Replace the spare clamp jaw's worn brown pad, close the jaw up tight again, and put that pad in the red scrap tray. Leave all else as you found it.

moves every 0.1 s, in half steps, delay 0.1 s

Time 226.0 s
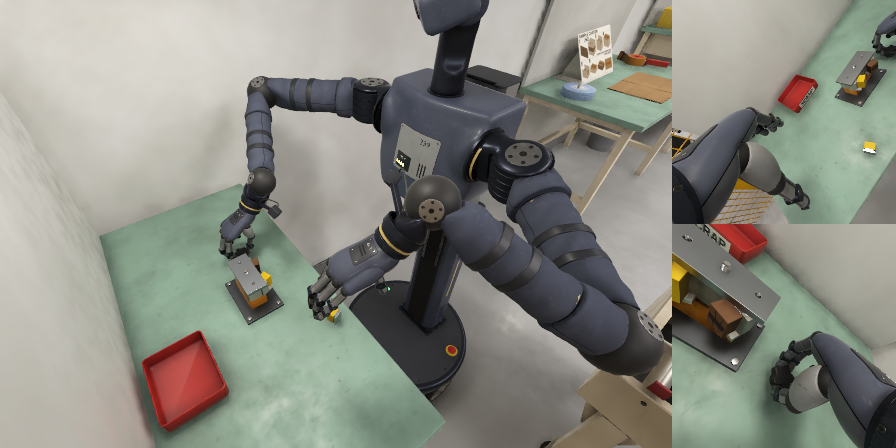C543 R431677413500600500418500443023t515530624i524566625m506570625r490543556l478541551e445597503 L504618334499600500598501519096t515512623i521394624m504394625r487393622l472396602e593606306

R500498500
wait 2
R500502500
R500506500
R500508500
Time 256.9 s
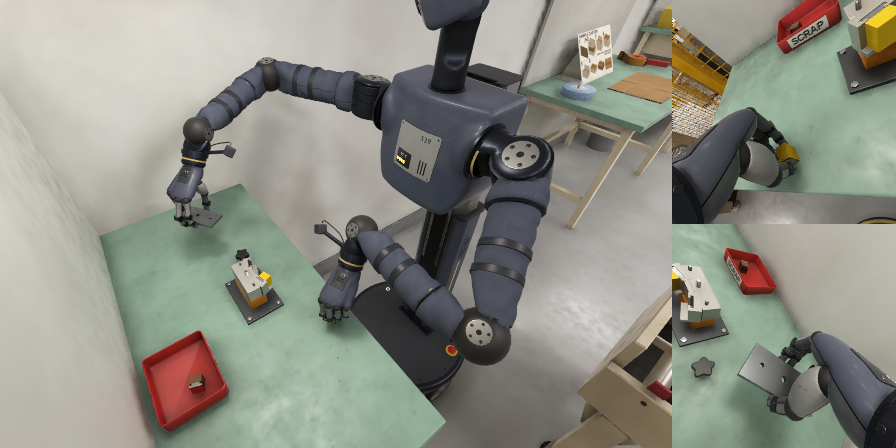C543 R406648421500600500462500408046t515516624i524577625m506577625r490543556l478542551e450588514 L496678364500600500554500584007t515468624i515435625m507457572r490460563l479461557e560633322

Lm500500497r500500497l500500498
Lm500500497r500500497l500500498
L500496500
L500492500m500500497r500499497l500499498
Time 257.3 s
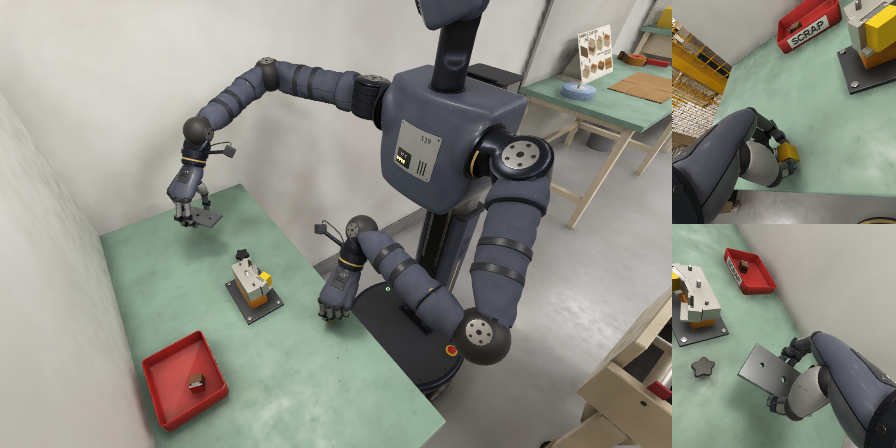C543 R406648421500600500462500408046t515516624i524577625m506577625r490543556l478542551e450588514 L496678364500600500554500584007t515467624i517435625m507456567r490460560l479461554e560633322

L500486500
L500484500
L498478501500504500500t504474490m500499498r499499499l500499499
L496470501500514500500
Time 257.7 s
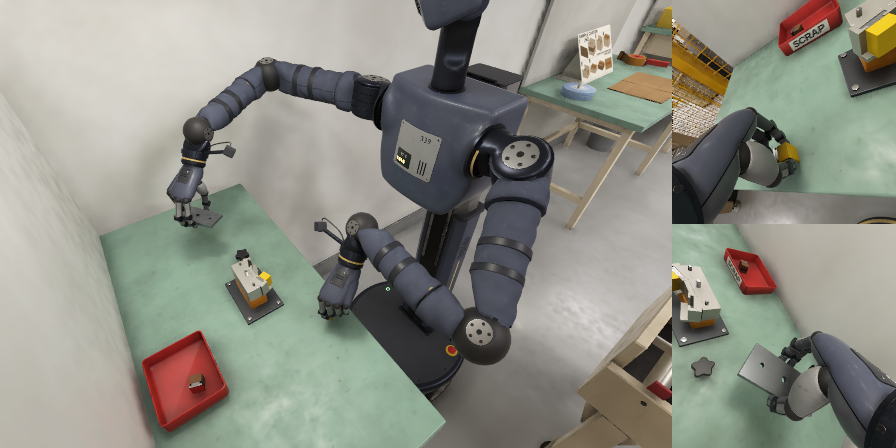C543 R406648421500600500462500408046t515516624i524577625m506577625r490543556l478542551e450588514 L496676364500600500554500584007t515467624i517435625m507456565r490459557l479460552e560632322

L493460500500524500500
L491450501500530500500t505474489m500499499r500498499l500499499
L492450506500534500500
L491458509500538500500e507464480
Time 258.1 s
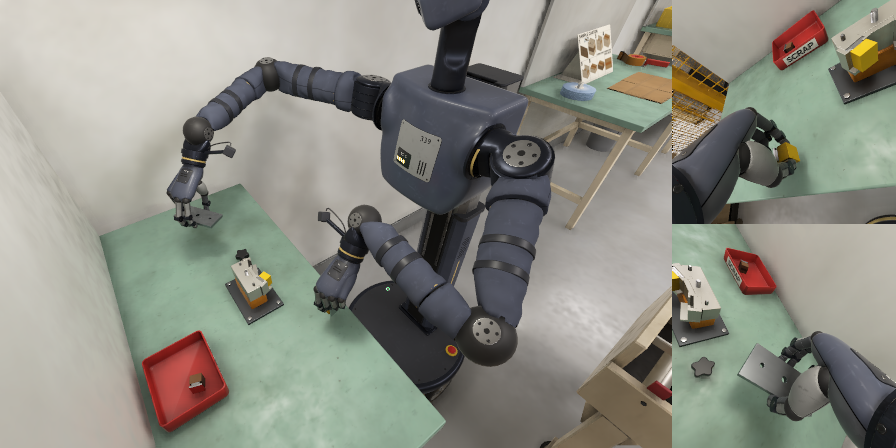C543 R406648421500600500462500408046t515516624i524577625m506577625r490543556l478542551e450588514 L495667364500600500566500575007t515468624i518435625m507455563r490458556l478458552e560627319

L490468510500538500500
L487472509500536500500
L484474512501536502500
L481476514501538502500
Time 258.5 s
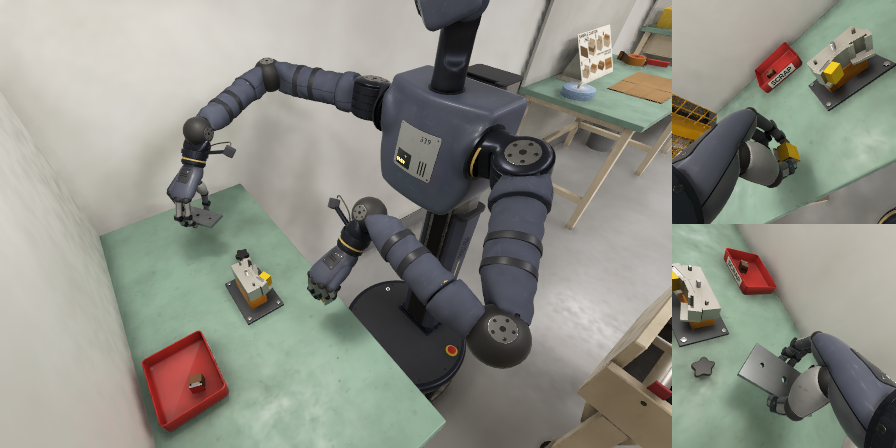C543 R406648421500600500462500408046t515516624i524577625m506577625r490543556l478542551e450588514 L492660366500600499584500554007t516467624i517435625m507455562r490457556l478458551e562620316

L479478513500538500500
L477478512500536500500e501474492
L476478515500536500500
L475480516501536502500
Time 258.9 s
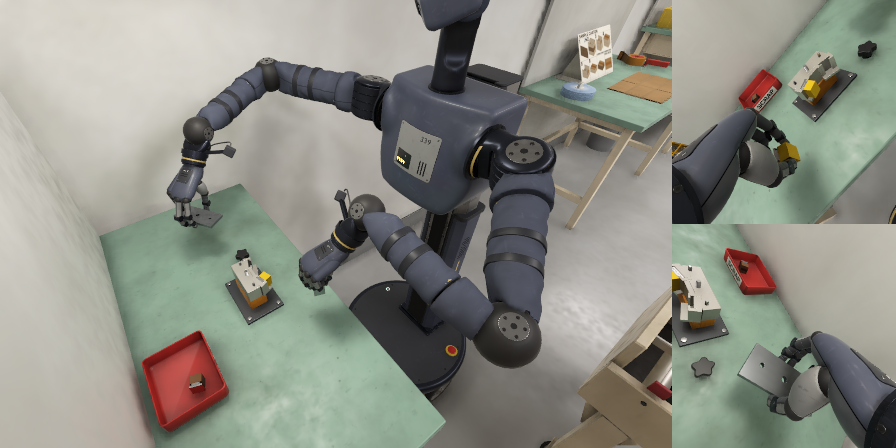C543 R406648421500600500462500408046t515516624i524577625m506577625r490543556l478542551e450588514 L488655369500600499596500529007t516467624i517435625m507455562r490457556l478458551e562616314

L473482517503536500500
L473482517501536502500
L471486518500536500500
L470488517500536500500
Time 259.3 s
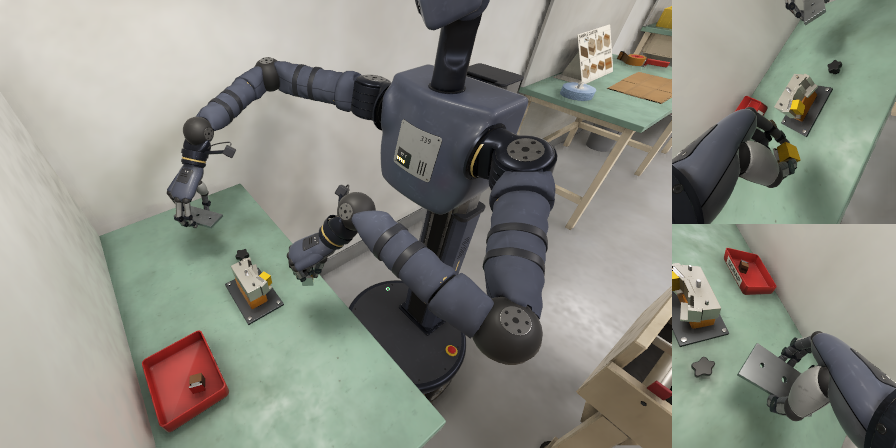C543 R406648421500600500462500408046t515516624i524577625m506577625r490543556l478542551e450588514 L482651373500600500600500506007t516467624i517435625m507455562r490457556l478458551e561612314

L467490516500538500500t505474490
L467492516501538502500
L466494518501536502500
L466494518500536500500
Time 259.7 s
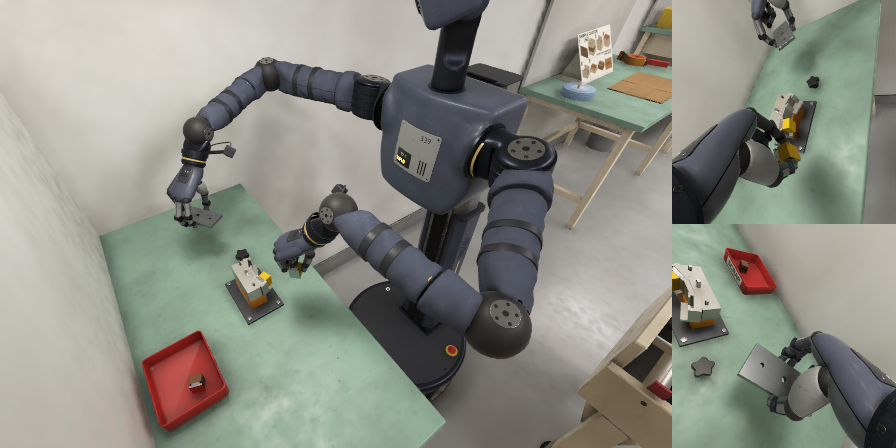C543 R406648421500600500462500408046t515516624i524577625m506577625r490543556l478542551e450588514 L475649377500600500597500475008t518468624i517435625m507455562r490457556l478458551e556610315

L466496518500536500500e469488512
L467498519500536500500
L465500520501536502500
L461502521501538502500
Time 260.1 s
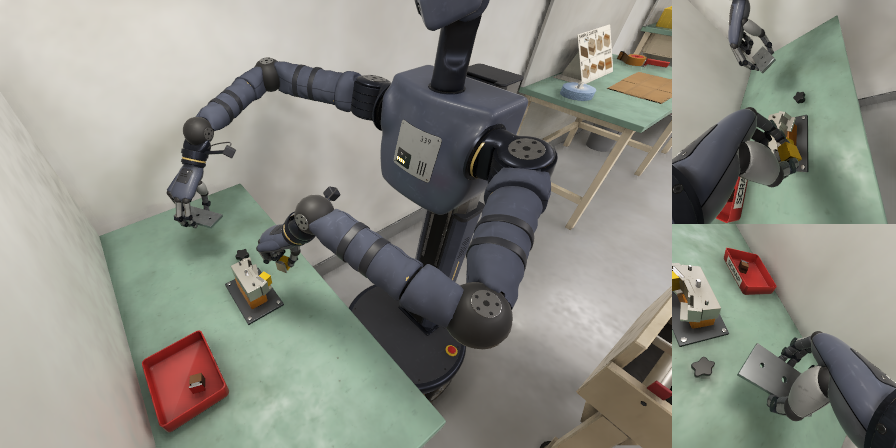C543 R406649421500600500462500408046t515516624i524577625m506577625r490543556l478542551e450588514 L467648381500600500587499450008t518468624i517435625m507455562r490457556l478458551e550609318

L458502523500538500500
L454498526500536500500
L454496526500536500500
L454498526500536500500
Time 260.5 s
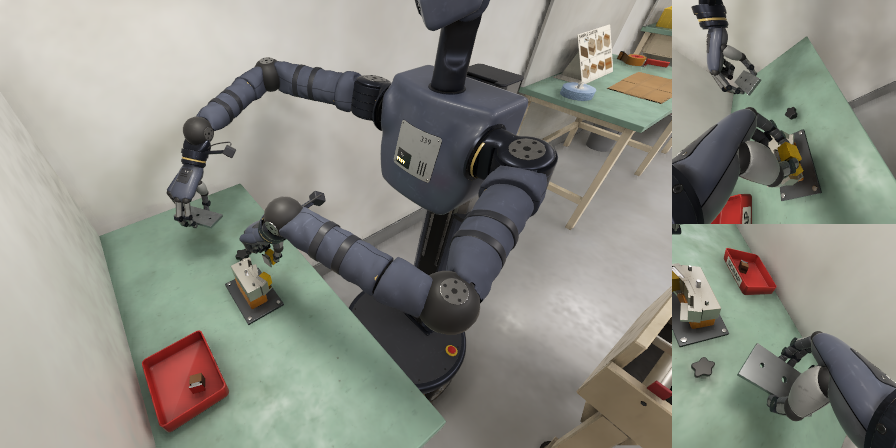C543 R406648421500600500462500408046t515516624i524577625m506577625r490543556l478542551e450588514 L460648385500600500572500430008t518468624i517435625m507455562r490457556l478458551e540609325

L459502522498536501500
L464502519500538503500
L473500514501538502500
L483500510500536500500
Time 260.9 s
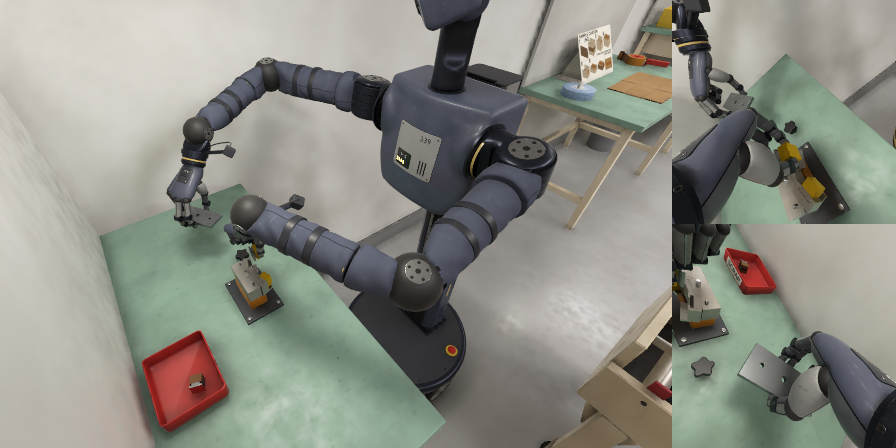C543 R406648421500600500462500408046t515516624i524577625m506577625r490543556l478542551e450588514 L449648391500600500547500412008t518468624i517435625m507455562r490457556l478458551e529610335

L489510505498528501500
L497526502
L502530499
L502520496500500500500e502504499
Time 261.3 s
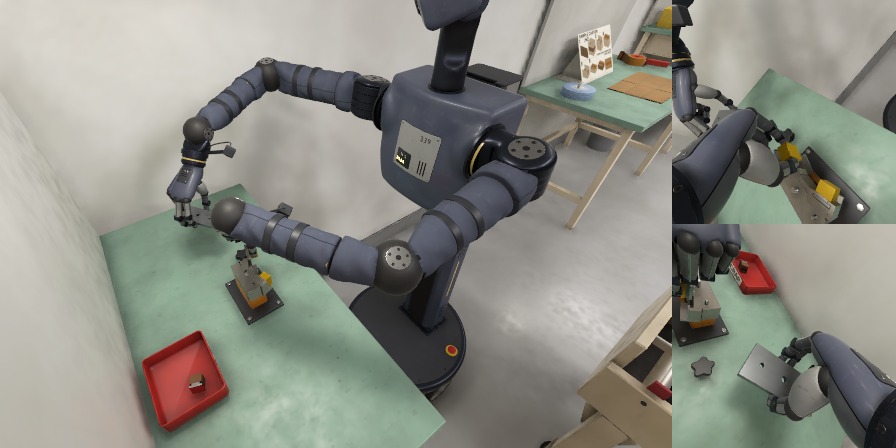C543 R406648421500600500462500408046t515516624i524577625m506577625r490543556l478542551e450588514 L446651393500600500529500404008t518468624i517435625m507455562r490457556l478458551e524611342

L500510497
L500506500
L501504502t501474490
hold
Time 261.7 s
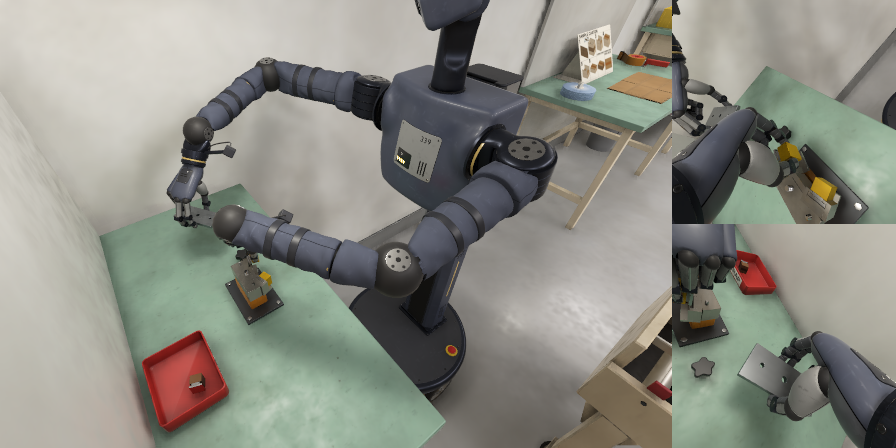C543 R406648421500600500462500408046t515516624i524577625m506577625r490543556l478542551e450588514 L447654392500600500529500404008t518468624i517435625m507455562r490457556l478458551e524611342

L502500499
hold
Rt503524495
hold
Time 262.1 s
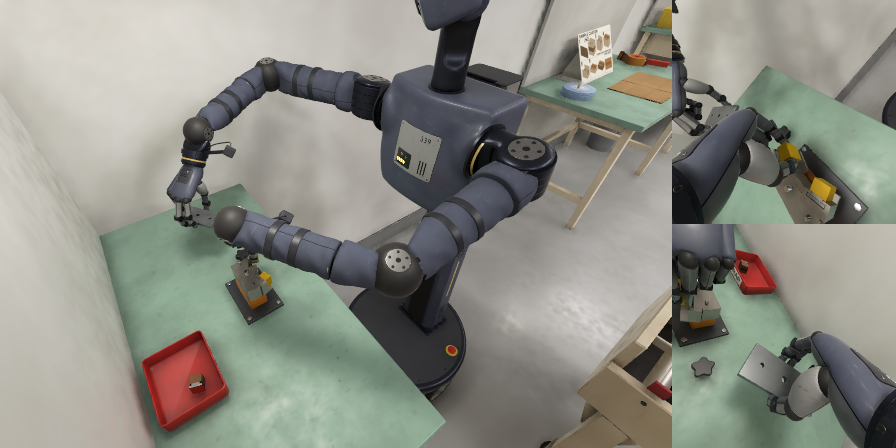C543 R406648421500600500462500408046t515516624i524577625m506577625r490543556l478542551e450588514 L447655392500600500529500404008t517468624i517435625m507455562r490457556l478458551e524612342

L500500500500500503500
L502502499499502506500
L502502499499502506500
L500500500499502506500
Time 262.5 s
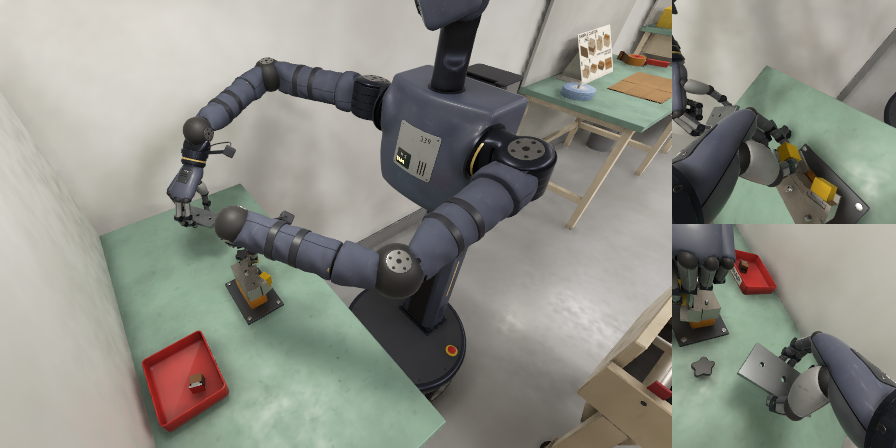C543 R406648421500600500462500408046t516516624i524577625m506577625r490543556l478542551e450588514 L446655392499600500529500404008t517468624i517435625m507455562r490457556l478458551e525612341

L500502500499502506500
L501502502498500504500
hold
hold
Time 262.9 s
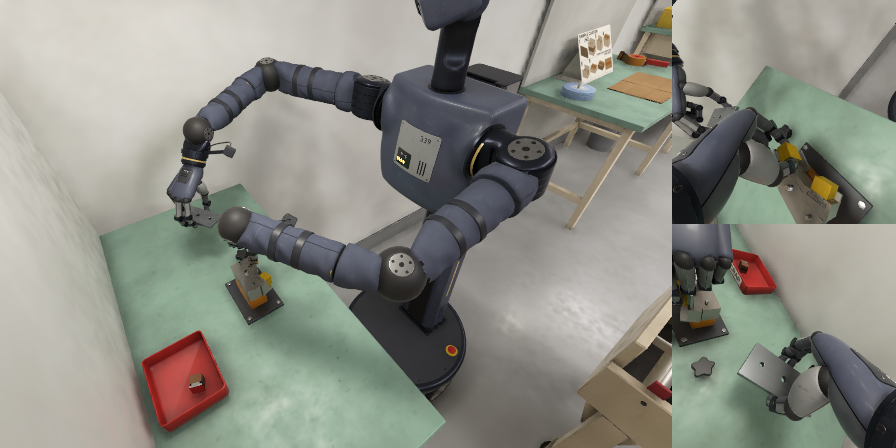C543 R406648421500600500462500408046t516516624i524577625m506577625r490543556l478542551e450588514 L446656392495600499528500404008t517468624i517435625m507455562r490457556l478458551e526613340

hold
L500498497
Rt500524495 L499498496
hold
L500500497
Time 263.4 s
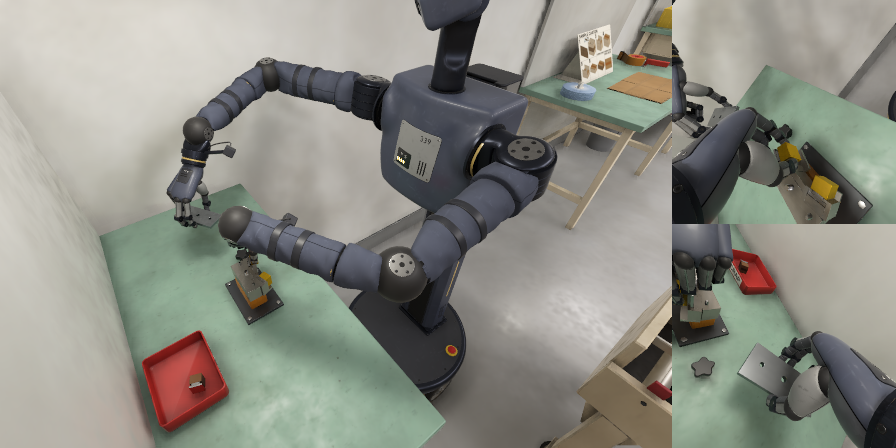C543 R406648421500600500462500408046t516516624i524577625m506577625r490543556l478542551e450588514 L446655392495600498528500404008t517468624i517435625m507455562r490457556l478458551e526613340

hold
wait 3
L503500500
hold
hold
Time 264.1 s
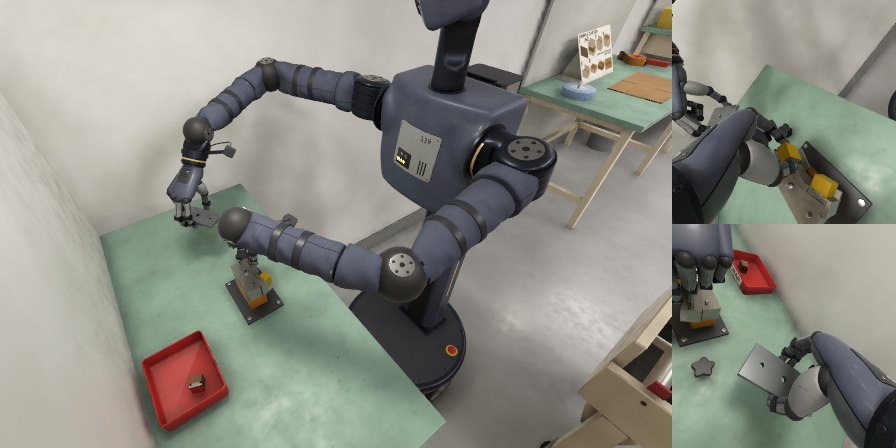C543 R406648421500600500462500408046t515516624i524577625m506577625r490543556l478542551e450588514 L446656391495600498528500404008t517468624i517435625m507455562r490457556l478458551e526613340

L501498502
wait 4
L502500499
L503502500
hold
L501502502
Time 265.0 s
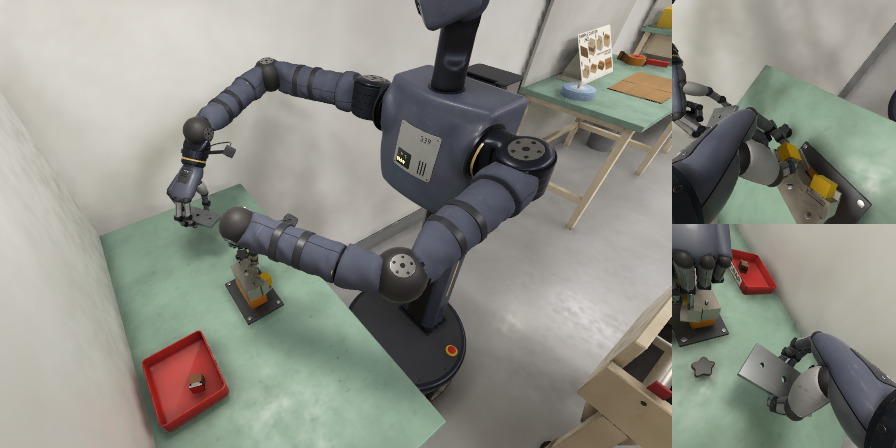C543 R406648421500600500462500408046t515516624i524577625m506577625r490543556l478542551e450588514 L447656392495600498528500404008t517468624i517435625m507455562r490457556l478458551e526613340

hold
L500502500
hold
L500502500
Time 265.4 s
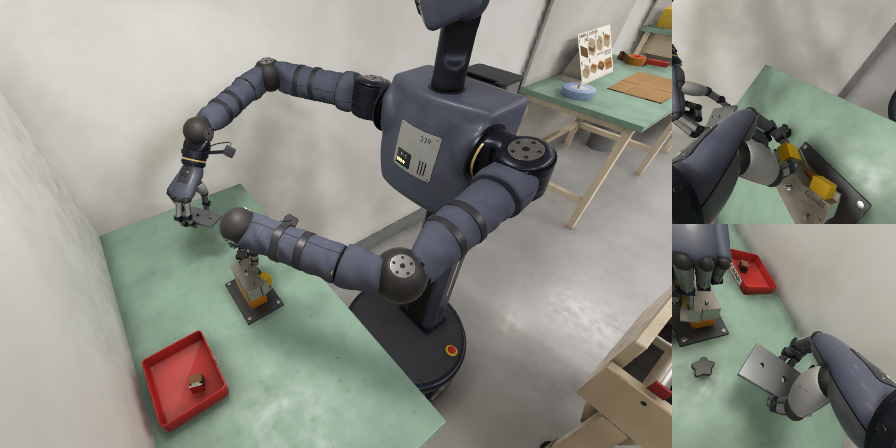C543 R406648421500600500462500408046t515516624i524577625m506577625r490543556l478542551e450588514 L447656392495600498528500404008t517468624i517435625m507455562r490457556l478458551e526613340

hold
hold
hold
L500502500
hold
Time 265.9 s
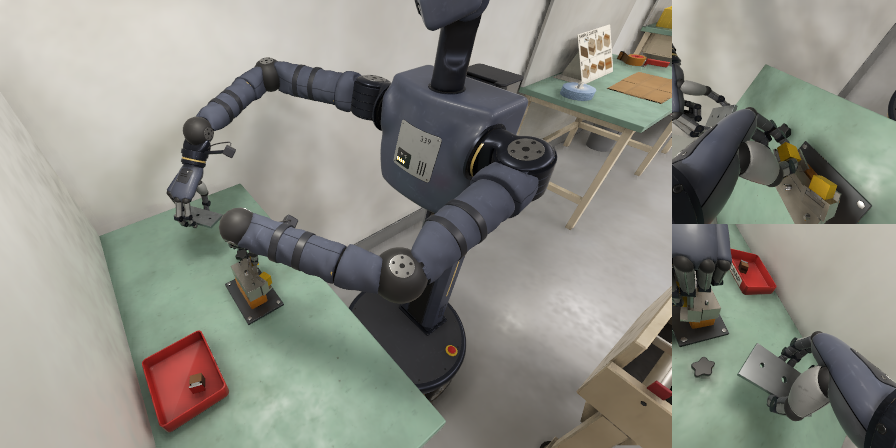C543 R406648421500600500462500408046t515516624i524577625m506577625r490543556l478542551e450588514 L446657392495600498528500404008t517468624i517435625m507455562r490457556l478458551e526613340

L500502500
L499502498
L502504499
L502506499
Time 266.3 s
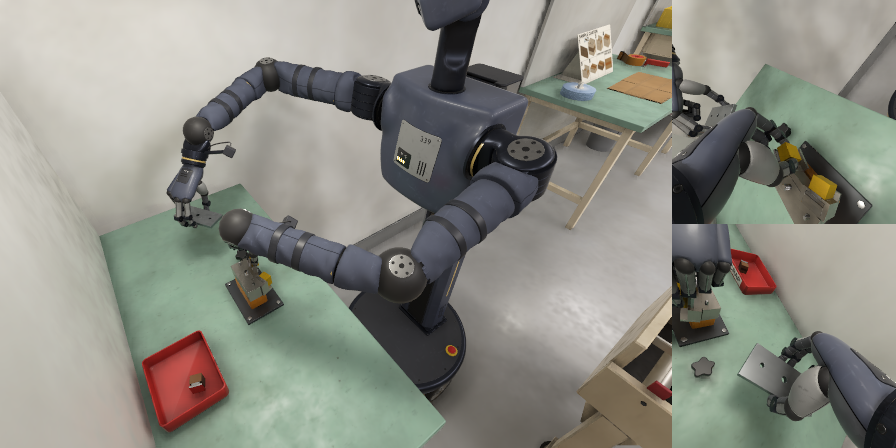C543 R406648421500600500462500408046t515516624i524577625m506577625r490543556l478542551e450588514 L446657392495600498528500404008t518468624i517435625m507455562r490457556l478458551e526613341

L502508499
L500508500
L502506499
L503506500
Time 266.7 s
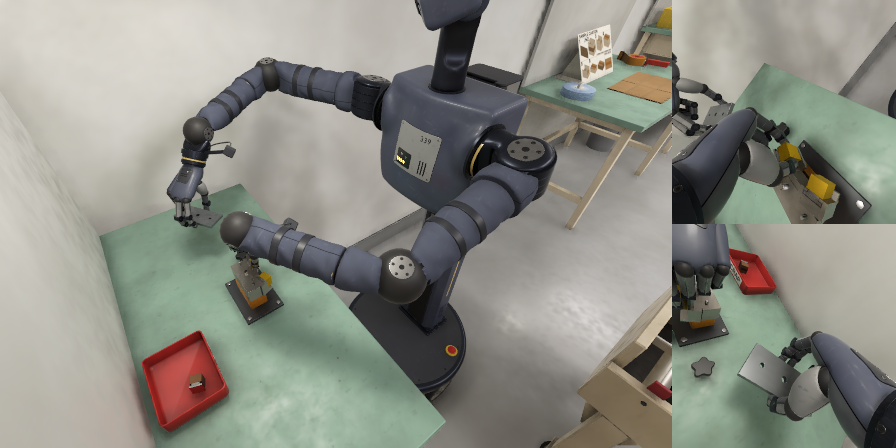C543 R406648421500600500462500408046t515516624i524577625m506577625r490543556l478542551e450588514 L446659392495600498528500404008t517468624i517435625m507455562r490457556l478458551e526614341

L503506500
L500506500t503474490
L500506500
L501506502
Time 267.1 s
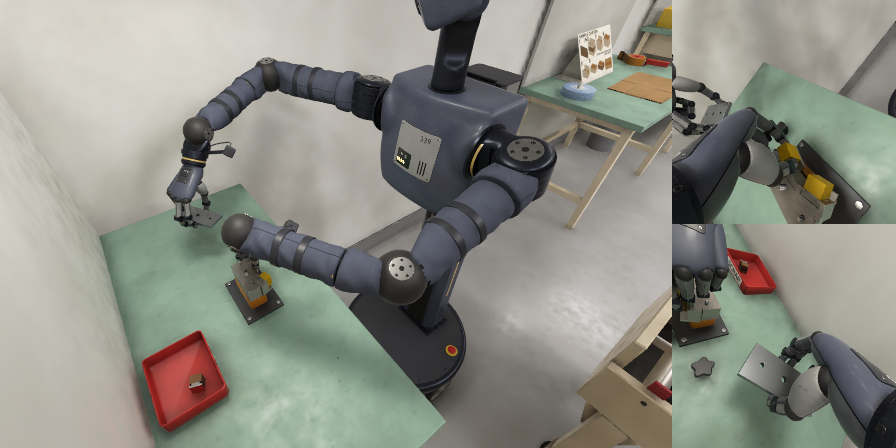C543 R406648421500600500462500408046t515516624i524577625m506577625r490543556l478542551e450588514 L446660392495600498528500404008t517468624i517435625m507455562r490457556l478458551e526615341

L501508502
L500508500
L500506500
L500504500
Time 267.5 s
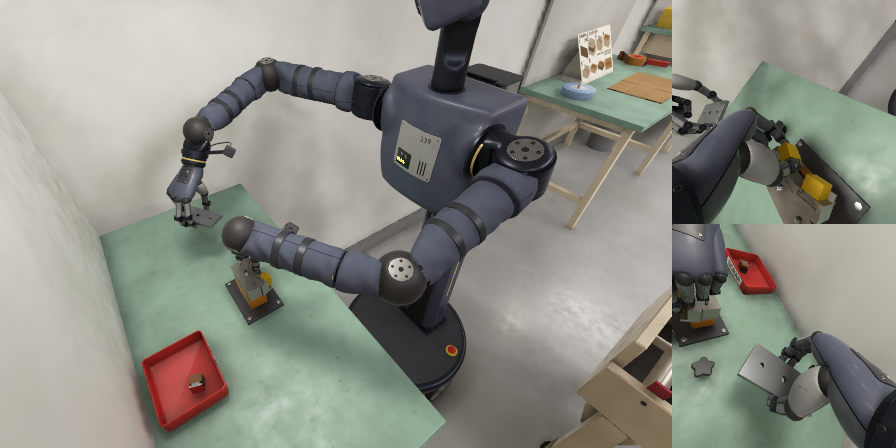C543 R406648421500600500462500408046t515516624i524577625m506577625r490543556l478542551e450588514 L446662392495600498528500404008t518468624i517435625m507455562r490457556l478458551e526616341

L500504500
L502504499
hold
hold
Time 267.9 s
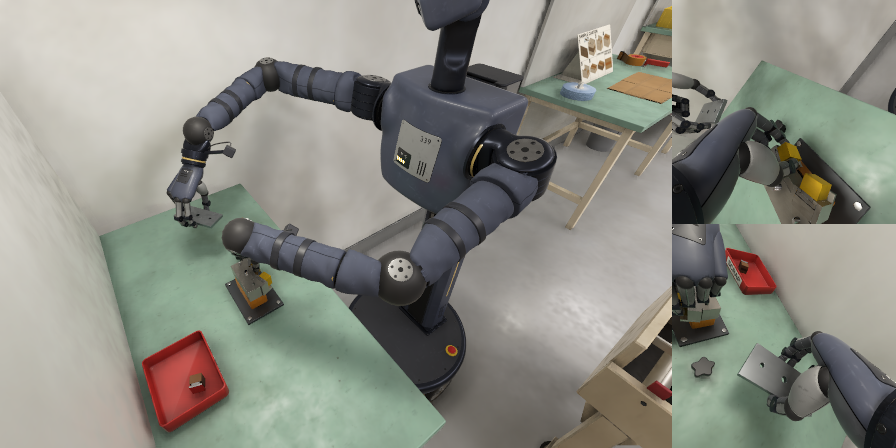C543 R406648421500600500462500408046t515516624i524577625m506577625r490543556l478542551e450588514 L446663392495600498528500404008t518468624i517435625m507455562r490457556l478458551e526617341

L500500500
hold
hold
hold
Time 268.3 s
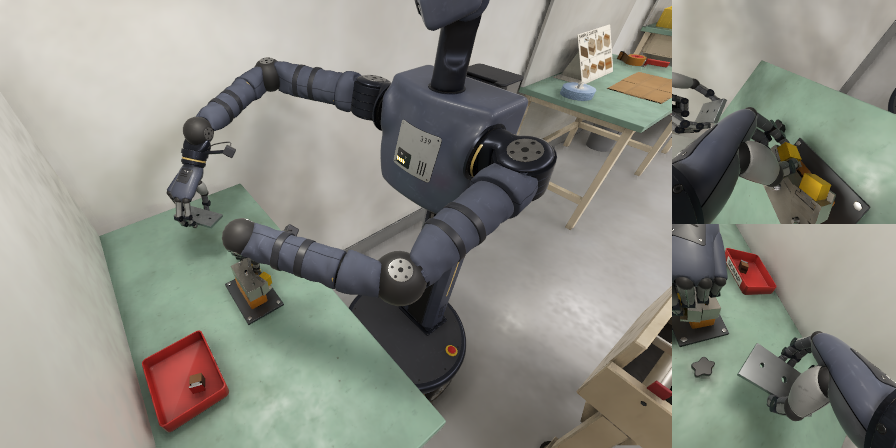C543 R406648421500600500462500408046t515516624i524577625m506577625r490543556l478542551e450588514 L446663392495600498528500404008t518468624i517435625m507455562r490457556l478458551e526617341

L502502499
L502504499
L500504500
L500504500
hold
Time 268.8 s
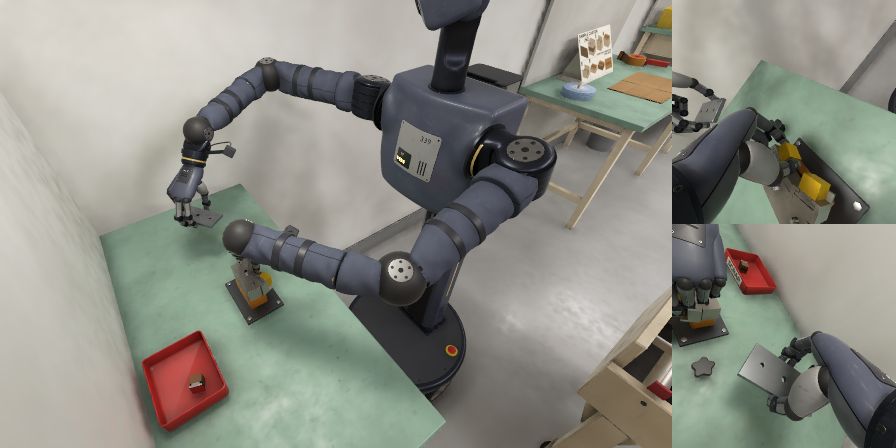C543 R406648421500600500462500408046t515516624i524577625m506577625r490543556l478542551e450588514 L446664392494600498528500404008t518468624i517435625m507455562r490457556l478458551e527617341

L500504500
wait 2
Lt501486496i500514496
Lt500499500i500501500
Lt500501500i500499500
Lt500502500i501497500
Lt500503500i501496500
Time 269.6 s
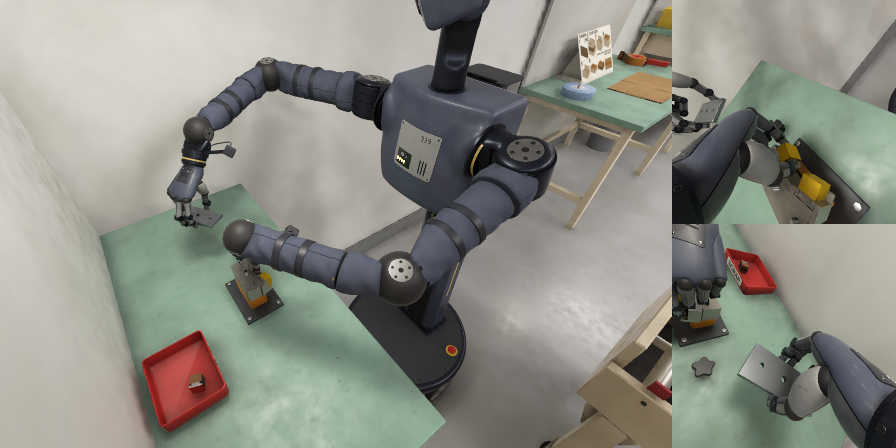C543 R406648421500600500462500408046t515516624i524577625m506577625r490543556l478542551e450588514 L446664392494600498528500404010t518470625i517434625m507455562r490457556l478458551e527617342

Lt499510499i500492500m500501503r500501502l500501501
Li499494500m500501506r500504504l501502505
Lt498507500i498498500r500501505l500501503
Lt497504500m500500506r500501503l501502506
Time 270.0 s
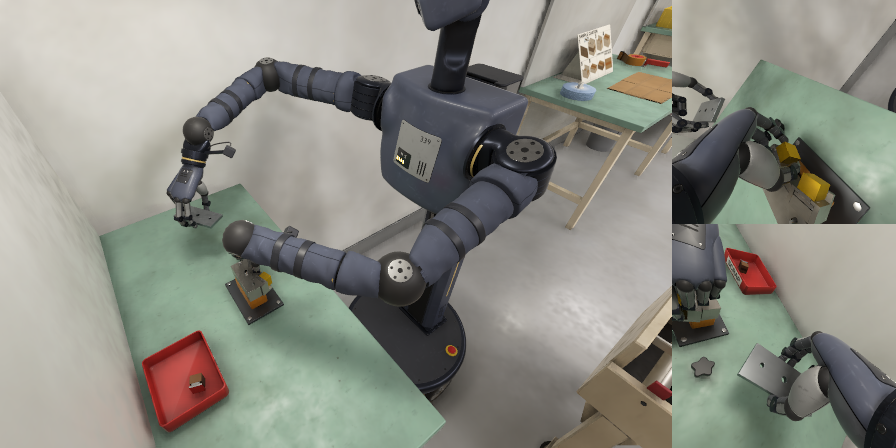C543 R406648421500600500462500408046t515516624i524577625m506577625r490543556l478542551e450588514 L446664392495600498528500404020t517476624i517427625m507456565r490458558l478459552e527617342

Lm500500505r500499504
Lt497502500m500501505
Lt496503500r500499503l500500502
Lr500500502
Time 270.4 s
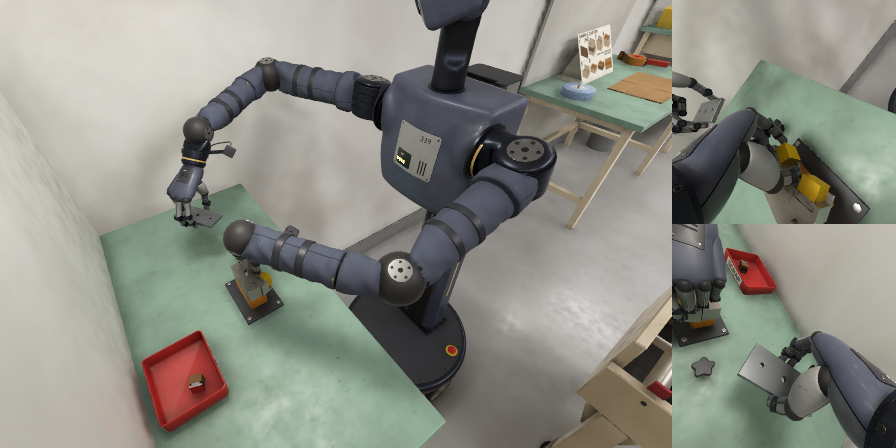C543 R406648421500600500462500408046t515516624i524577625m506577625r490543556l478542551e450588514 L446664392495600498528500404022t517479624i516427625m507456572r490459563l479461558e527617342

L499500496
L499500496t496503501r500501501
L499496498t495503501r500501501
L499492498
L499484498t495502500
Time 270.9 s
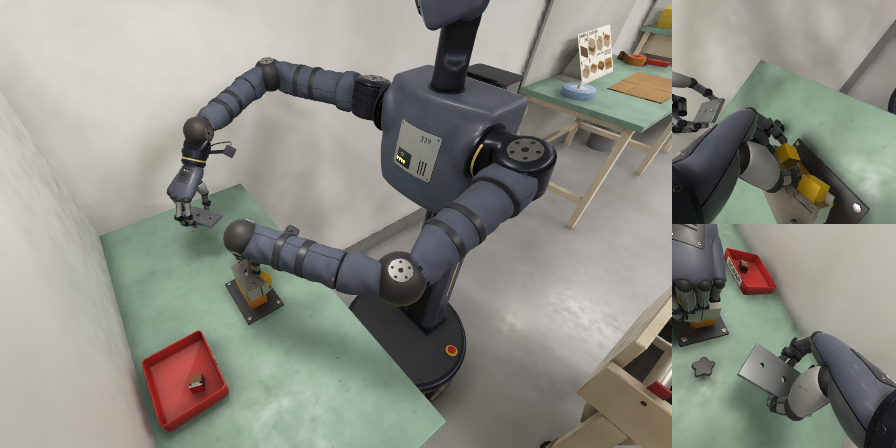C543 R406648421500600500462500408046t515516624i524577625m506577625r490543556l478542551e450588514 L447664392495600498528500404023t516480625i516427625m507457574r490459565l478461559e527617342

L500476497
L502472499
L499472498t496501499
L499472498e495478496
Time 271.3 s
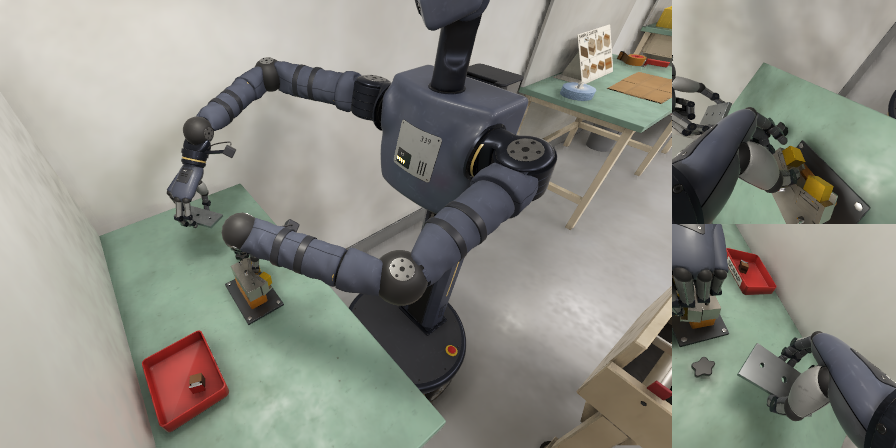C543 R406648421500600500462500408046t515516624i524577625m506577625r490543556l478542551e450588514 L447659392494600498528500404023t514480625i516427625m507457574r490460566l478461559e527616341

L499472498t498501499
L501476502t502499500
L503482500t503499500
L503488500
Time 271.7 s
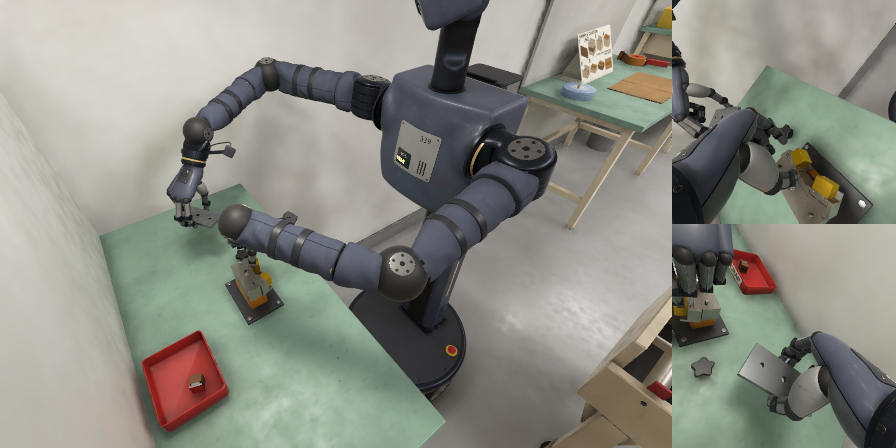C543 R406648421500600500462500408046t515516624i524577625m506577625r490543556l478542551e450588514 L446654392494600498528500404023t513480624i516427625m507457574r490460566l478461559e526612340

L502496499t502499500
hold
hold
hold
L509480499502492499500
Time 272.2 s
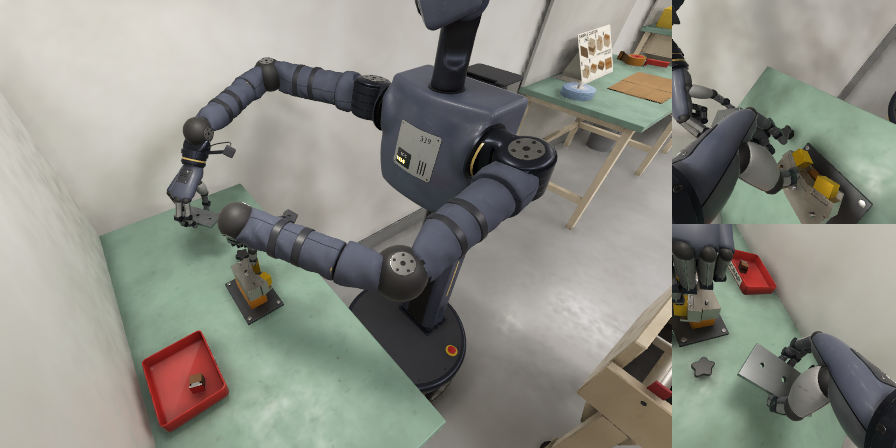C543 R406648421500600500462500408046t515516624i524577625m506577625r490543556l478542551e450588514 L447653392495600498528500404022t515479624i516427625m507457574r490460566l478461559e526611340

L519460496502482496500
L529444489502474493500
L539440482502470493500
L542452472504466495500
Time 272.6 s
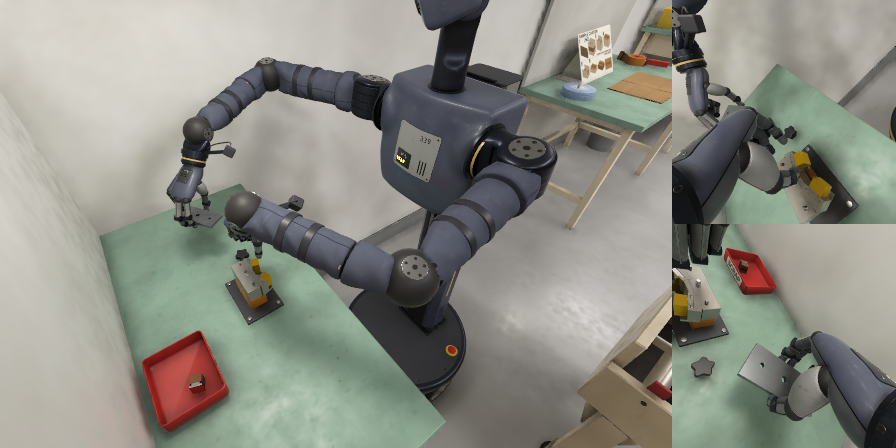C543 R406648421500600500462500408046t515516624i524577625m506577625r490543556l478542551e450588514 L450646391497600499539500408022t515479624i516427625m507457574r490460566l478461559e529608335

L541468465502464496500e549478449
L543476461500464497500
L547478459500464500500
L551480455500464500500
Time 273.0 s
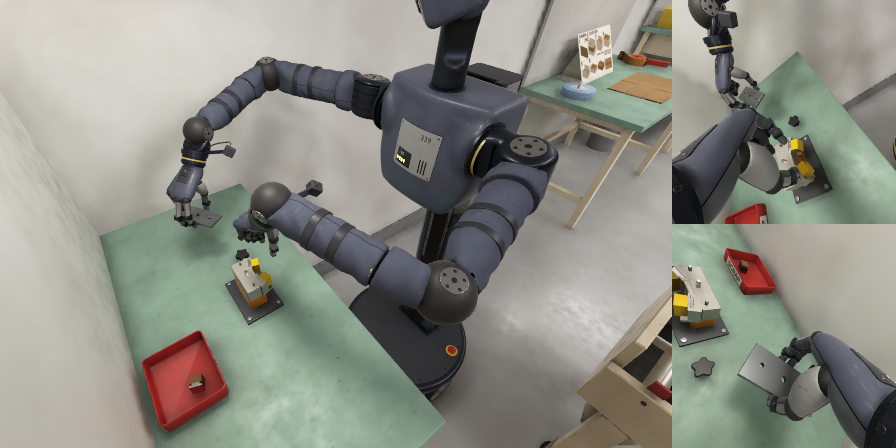C543 R406648421500600500462500408046t515516624i524577625m506577625r490543556l478542551e450587514 L460637383500600500564500423022t515479624i516427625m507457574r490460566l478461559e539604324

R502498499 L553482451500464500500
R510498490500504500500 L554486448500464500500
R522498479500508500500 L555488447500464500500
R535496467500514500500 L555490447502462499500e571484468
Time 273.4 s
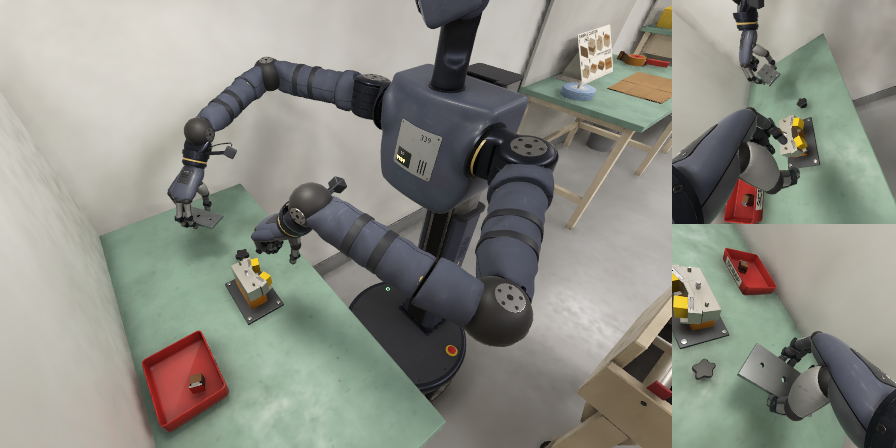C543 R407649421500600500461500408046t515516624i524577625m506577625r490543556l478542551e450587514 L470634373499600500580500440022t515479624i516427625m507457574r490460566l478461559e554602315

R543496461500518500500e494486482 L557494446500464497500
R545498457500518500500 L558496447499464498500
R543498457498518501500 L557498449500466500500
R544500458500518500500 L557502449500466500500
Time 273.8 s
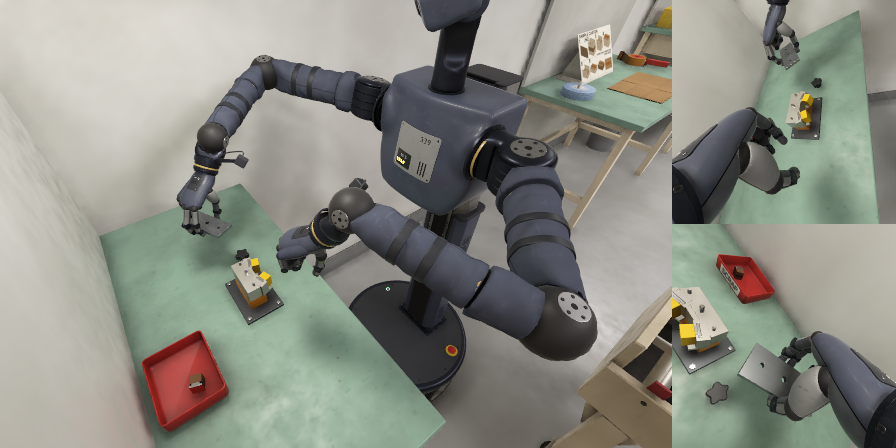C543 R416648411500600500449500414046t515516624i524577625m506577625r490543556l478542551e448585510 L484632361499600500595501468022t515479624i516427625m507457574r490460566l478461559e570599308

R544498458500518500500 L554504445499466498500
R541498458500518500500 L552504442499466498500
R539500459500520500500 L550502443500468500500
R539498459500520500500e489490451 L545500453500472500500
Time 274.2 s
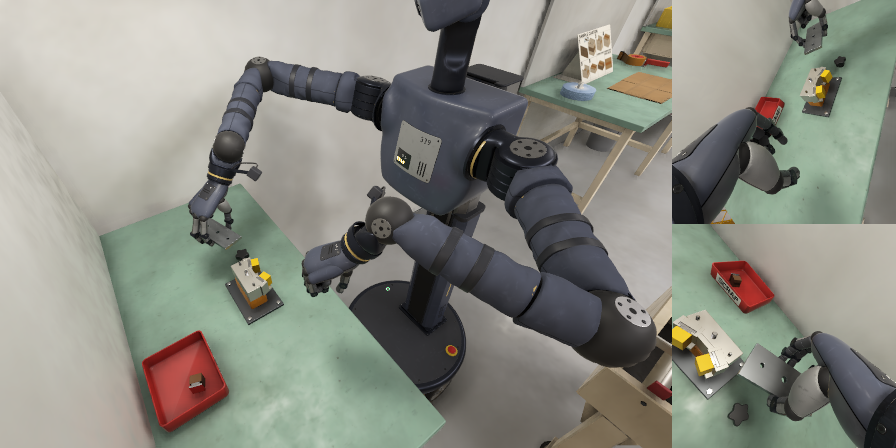C543 R425648403500600500438500422046t515516624i524577625m506577625r490543556l478542551e446584503 L495633349500600500600500492022t515479624i516427625m507457574r490460566l478461559e586599306

R543498457500518500500 L534498465499480498500
R543502454500518500500 L520498483499490498500
R542508452500518500500
R540508453500516500500
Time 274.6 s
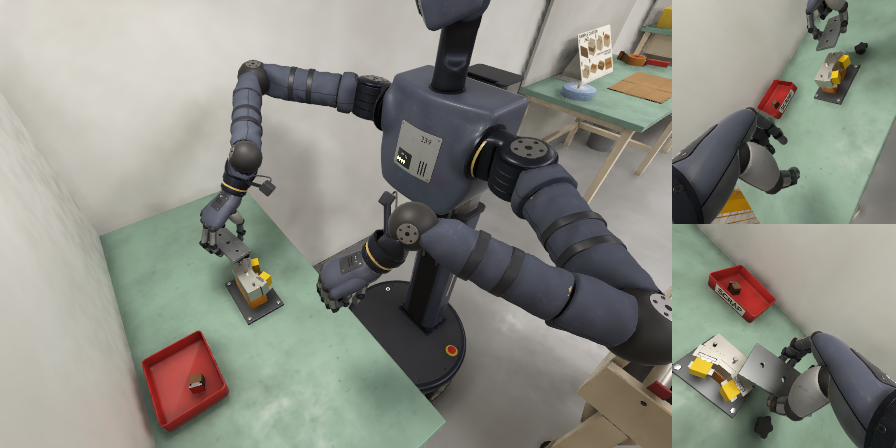C543 R433649393500600500428500431046t515516624i524577625m506577625r490543556l478542551e444583491 L501633342500600500600500505022t515479624i516427625m507457574r490460566l478461559e596598306

R540506456500516500500e497496435
R537508458500518500500
R533510464500516500500
R524520472
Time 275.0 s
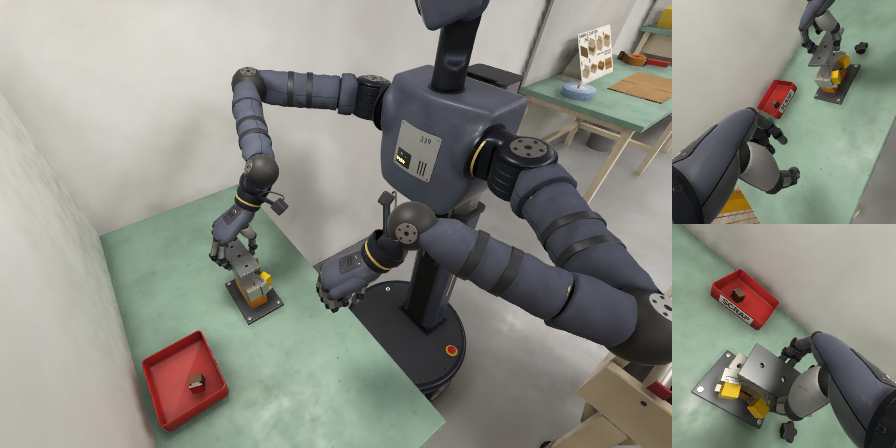C543 R441651384500600500419500441046t515516624i524577625m506577625r490543556l478542551e443583477 L501633342500600499600500505022t515479624i516427625m507457574r490460566l478461559e596598306

R513524483
R505520494
R502512499
R501508502
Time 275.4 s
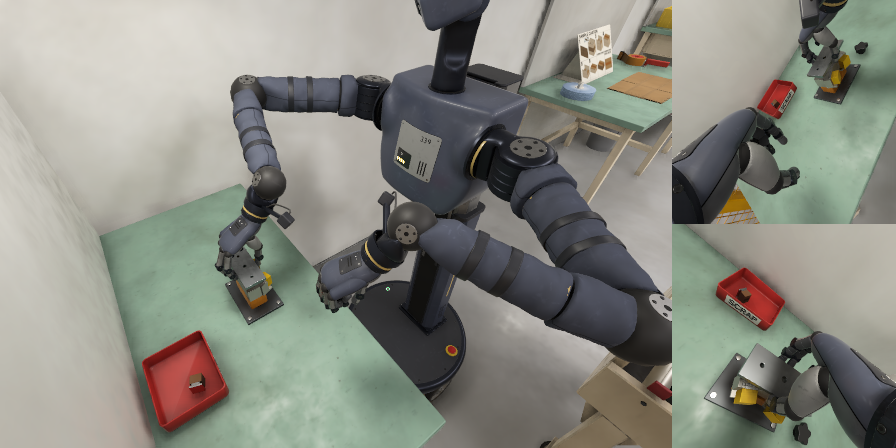C543 R444655380500600500418500442046t515516624i524577625m506577625r490543556l478542551e443585471 L501633342500600499600500505022t515479624i516427625m507457574r490460566l478461559e596598306

R501506502500502500500
R500504500
hold
hold
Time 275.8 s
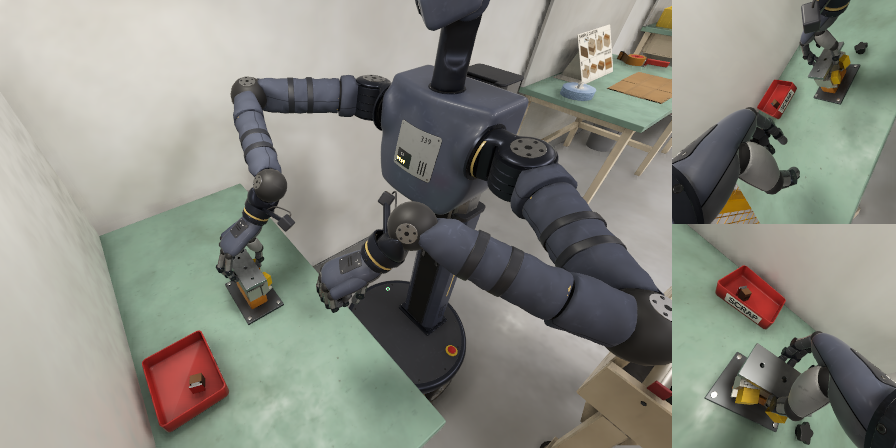C543 R444656380500600500418500443046t515516624i524577625m506577625r490543556l478542551e443586471 L501633342500600499600500505022t515479624i516427625m507457574r490460566l478461559e596598306

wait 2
R501500502
R500502500
R498502501
R498502501
R498502501
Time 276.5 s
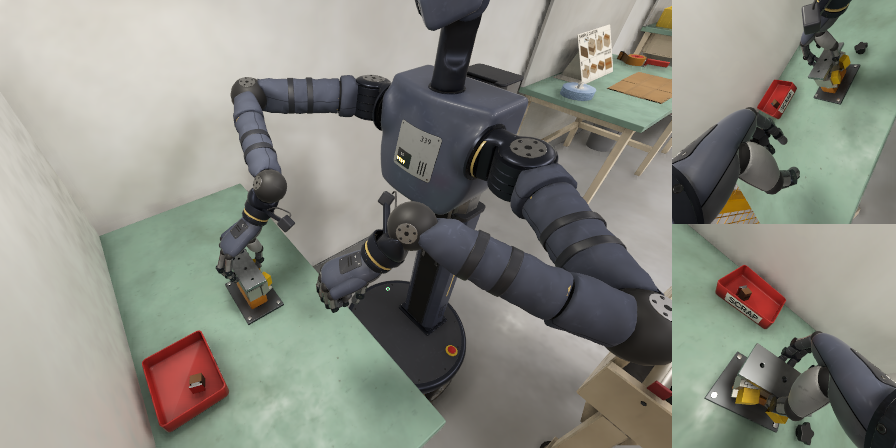C543 R444657380500600500418500443046t515516624i524577625m506577625r490543556l478542551e443587471 L501633342500600499600500505022t515479624i516427625m507457574r490460566l478461559e596598306

hold
R500500500
R500502500500498500500
Re500494500
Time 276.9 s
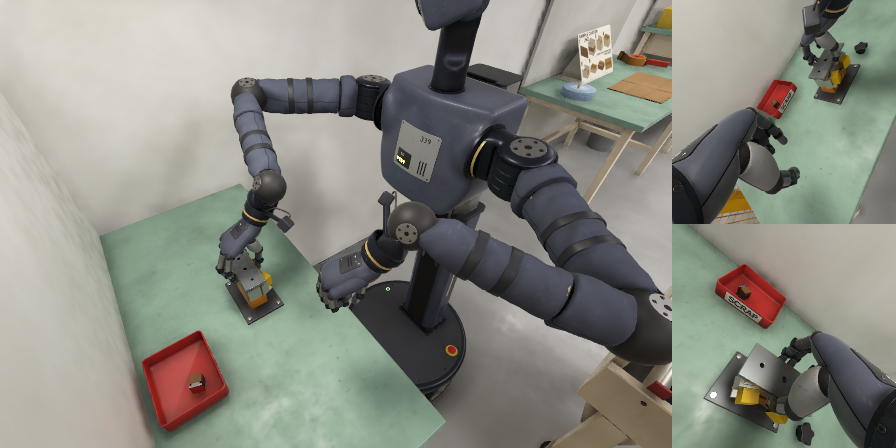C543 R444657380500600500418500443046t515516624i524577625m506577625r490543556l478542551e443587471 L501633342500600499600500505022t515479624i516427625m507457574r490460566l478461559e596598306

R501502502
hold
R501502502
R500502503
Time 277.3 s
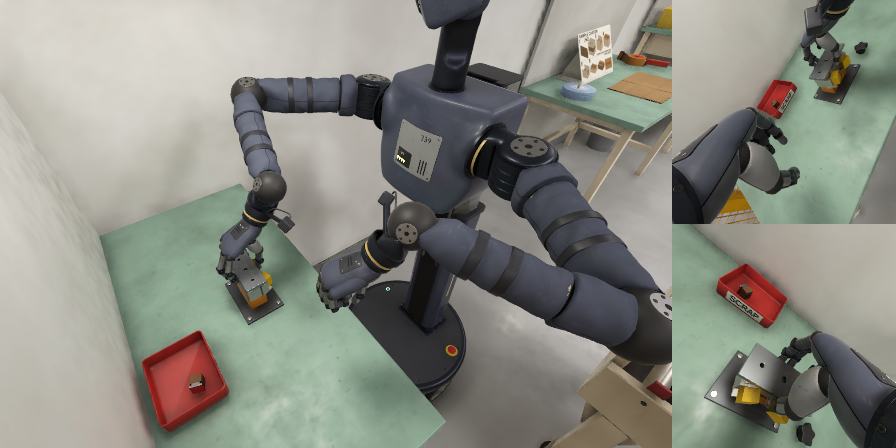C543 R444658381500600500418500442046t515516624i524577625m506577625r490543556l478542551e443587471 L501633342500600499600500505022t515479624i516427625m507457574r490460566l478461559e596597306

R500504503 L500500500
hold
R498502501
hold
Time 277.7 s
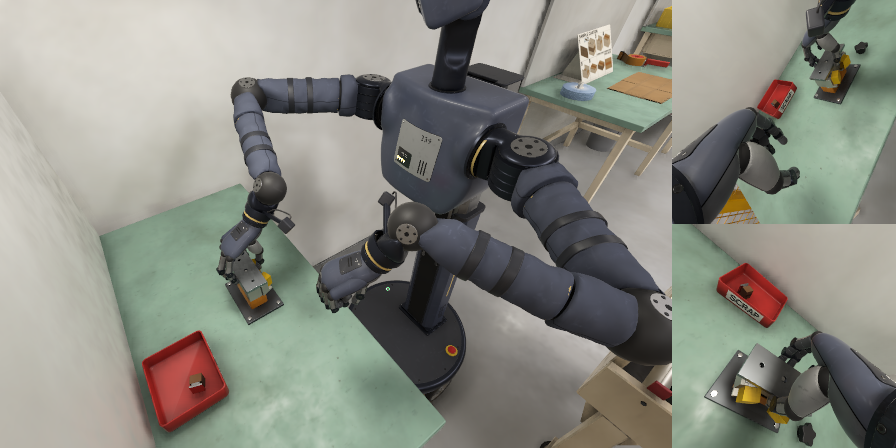C543 R444659381500600500418500442046t515516624i524577625m506577625r490543556l478542551e443587471 L501633342500600499600500505022t515479624i516427625m507457574r490460566l478461559e596597306

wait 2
R501502502
hold
R501504502
hold
